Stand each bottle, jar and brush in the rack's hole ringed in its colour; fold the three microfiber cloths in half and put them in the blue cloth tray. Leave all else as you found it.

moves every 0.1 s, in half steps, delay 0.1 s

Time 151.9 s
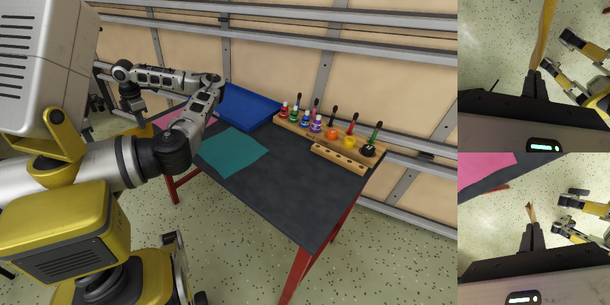C541 R409623430500600500563500422002e480583428 L374623402500600500564500423002e309565371

B500500528
B500500521
B500500514
R502500501 L502500501500502500500
B503500497
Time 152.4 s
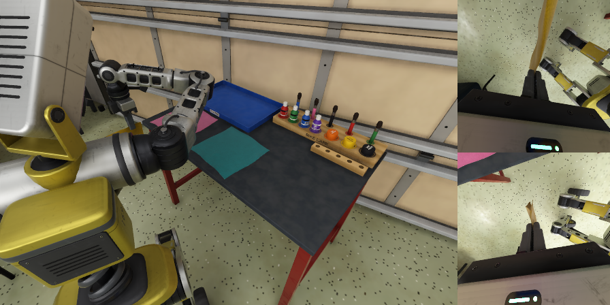C541 R402623430500600500568500427002e473584432 L369623399500600500569500428002e306565364

B511500485
B521500472
B532499458
R502500501 L502500501 B540498447
B547497438
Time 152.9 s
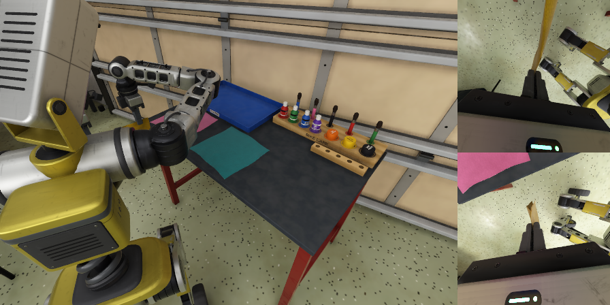C541 R411623442500600500559500419002e481584436 L374623415500600500559500419002e307565389

L502500501 B551497431
B554497426
B556496424
R503500500 B555496425
B552496429
